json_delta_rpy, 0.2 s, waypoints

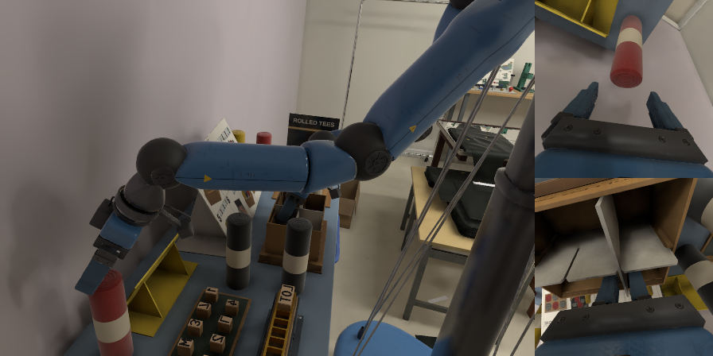R 452 90 115, 35 3 -94, -7 100 0, 22. L 670 535 221, 50 17 -85, -32 95 0, 86. Camera 291 915 626, 23 -87 -44, -96 -28 6

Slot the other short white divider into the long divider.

{"right": {"position": {"x": 1.3, "y": 0.1, "z": 23.7}, "rotation": {"roll": 0.0, "pitch": 0.5, "yaw": 0.0}, "grip": 0.39}, "left": {"position": {"x": 0.0, "y": -0.1, "z": 0.0}}}
